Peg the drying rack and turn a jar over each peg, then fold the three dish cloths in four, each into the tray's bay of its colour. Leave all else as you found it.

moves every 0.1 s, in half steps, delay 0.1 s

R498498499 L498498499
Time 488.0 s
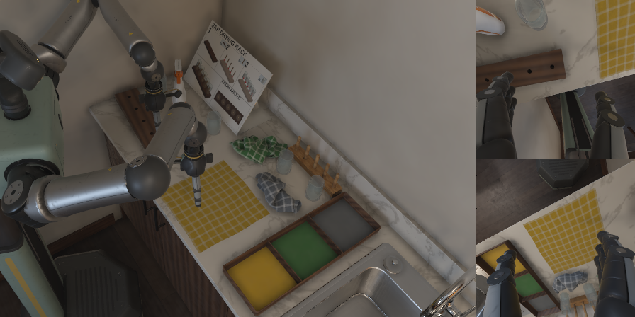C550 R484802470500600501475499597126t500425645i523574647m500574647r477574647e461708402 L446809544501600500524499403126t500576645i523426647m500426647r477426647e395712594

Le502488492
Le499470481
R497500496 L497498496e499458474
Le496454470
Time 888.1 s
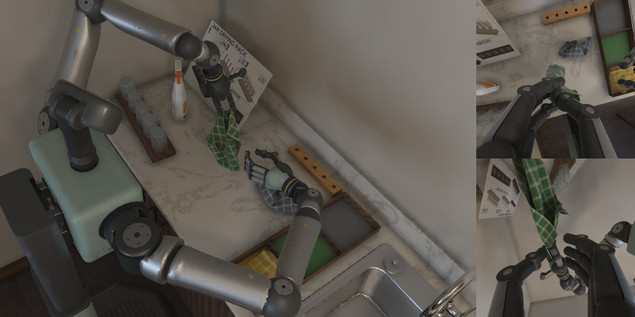C550 R531776479435508576424500435026t500478645i523521647m500521646r477521647e537750353 L507761516530595509528500404000t500502643i523505644m500488649r477504644e411683528

hold
hold
hold
hold
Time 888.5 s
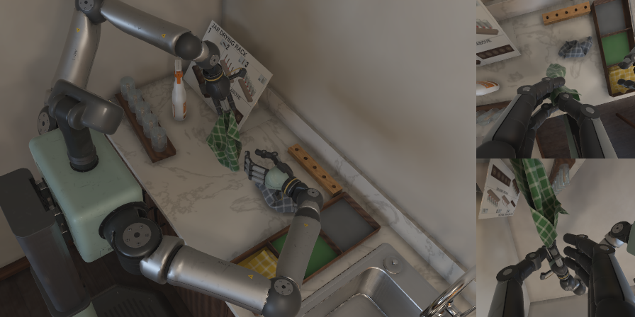C550 R531776479435508576424500435026t500478645i523521647m500521646r477521647e537750353 L507761516530595509528500404000t500502643i523505644m500488649r477504644e411683528

hold
hold
hold
hold
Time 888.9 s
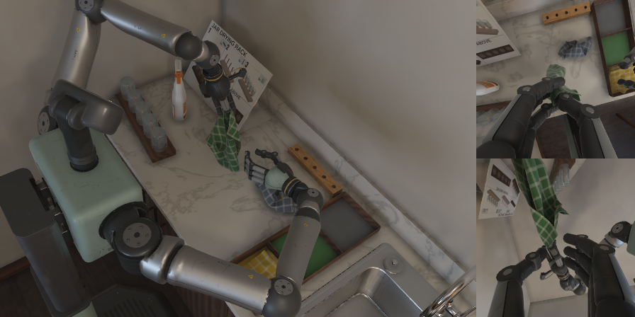C550 R531776479435508576424500435026t500478645i523521647m500521646r477521647e537750353 L507761516530595509528500404000t500502643i523505644m500488649r477504644e411683528

hold
hold
hold
hold
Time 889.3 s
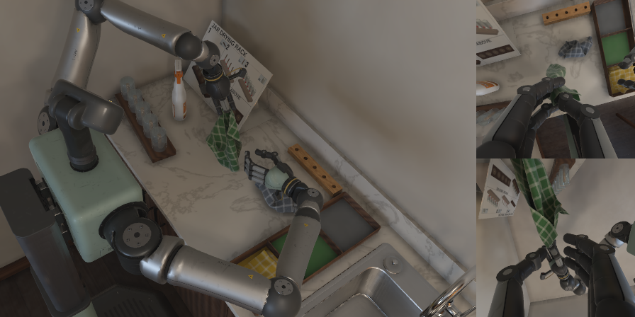C550 R531776479435508576424500435026t500478645i523521647m500521646r477521647e537750353 L507761516530595509528500404000t500502643i523505644m500488649r477504644e411683528

hold
hold
hold
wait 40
R490496506497506498500t500502500i500498500m500498500r500498500
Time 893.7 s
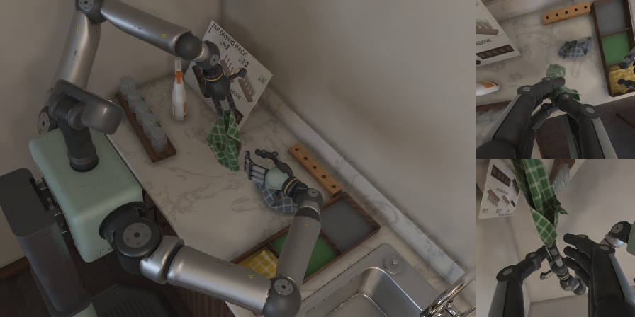C550 R531776479435508576424500435026t500478645i523521647m500521646r477521647e537750353 L507761516530595509528500404000t500502643i523505644m500488649r477504644e411683528

R481494510494514499500i500499500m500499500r500499500
R473490512492522498500t500508498i500496499m500496499r500496499
R468488516490526497500t500502500i500498500m500498500r500498500
R464488519490530497500t500505498i500497499m500497499r500497499
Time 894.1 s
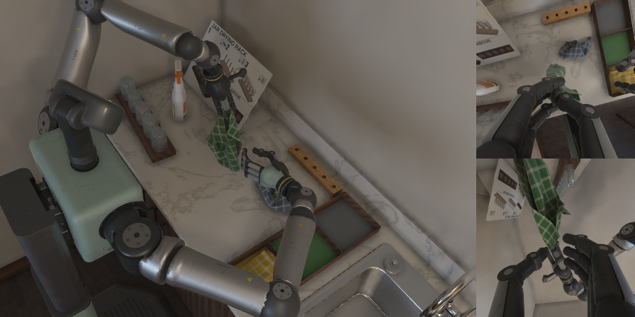C550 R529776481443512581418499442022t500480644i523520646m500519646r477519646e536749349 L507761516530595509528500404000t500502643i523505644m500488649r477504644e411683528

R464490519490530494500t500498501i500500501m500500501r500500501
R464490519489530496500
R464490519490530497500
R464490519489530496500t500499501
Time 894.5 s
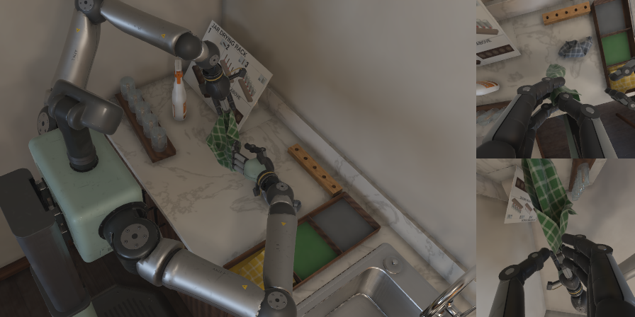C550 R522774485462520590408497462019t500481644i523518647m500518647r477518647e533747345 L507760516530595509528500404000t500502643i523505644m500488649r477504644e411683528

R463488521489530496500e505474512
R463490521489532496500
R466492520491530495500
R470492517491526495500
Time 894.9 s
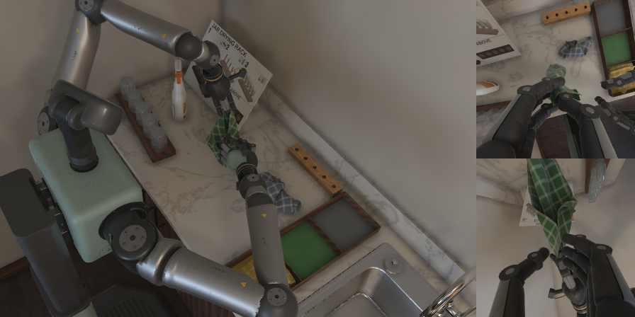C550 R515772489484528595401498484020t500480645i523519647m500518647r477518647e534742346 L507761516530595509528500404000t500502643i523505644m500488649r477504644e411683528

R476492514492522498500
R480494512494516499500
R484496507497512498500
hold
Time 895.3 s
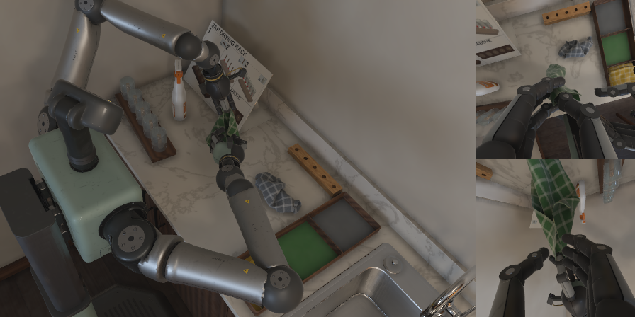C550 R510771493500533594400499501020t500480645i523519647m500518647r477518647e536737354 L507761516530595509528500404000t500502643i523505644m500488649r477504644e411683528

hold
hold
hold
hold
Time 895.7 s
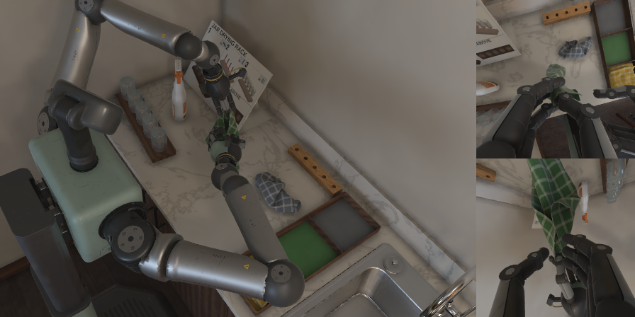C550 R510770493503534594400500504020t500480645i523519647m500518647r477518647e537736356 L507761516530595509528500404000t500502643i523505644m500488649r477504644e411683528

hold
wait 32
R497500505
R498502512
R498504520
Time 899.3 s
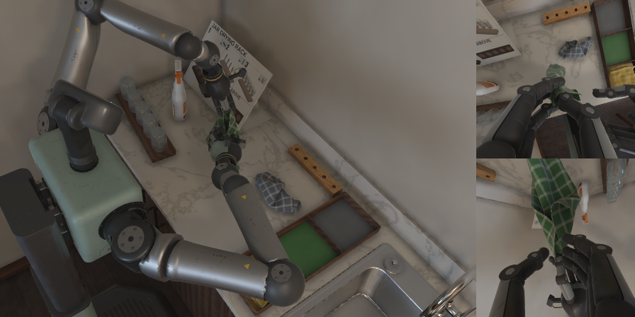C550 R510771494503534594400500504020t500480645i523519647m500518647r477518647e537736356 L507761516530595509528500404000t500502643i523505644m500488649r477504644e411683528

R498506524
R499508527
R498508524
R500506521
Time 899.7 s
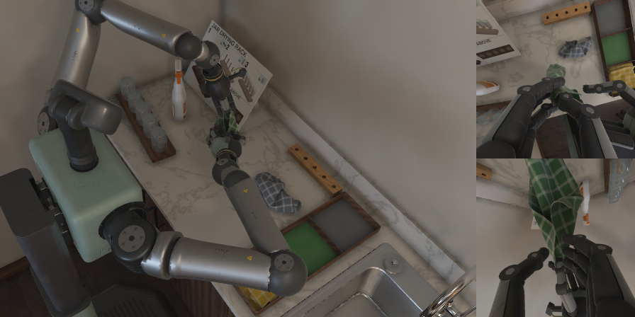C550 R510772499503534594400500504020t500480645i523519647m500518647r477518647e539736362 L507761516530595509528500404000t500502643i523505644m500488649r477504644e411683528

R499504518
R498502512
R498502508
hold
